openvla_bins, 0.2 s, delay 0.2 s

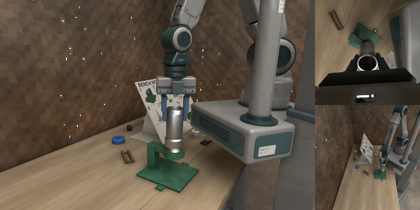R 52 35 646, 0 97 24, 100 -1 7, 51. Base. Camera 390, 0 -97 -24

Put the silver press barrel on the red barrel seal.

128 128 128 128 128 128 166 128 128 128
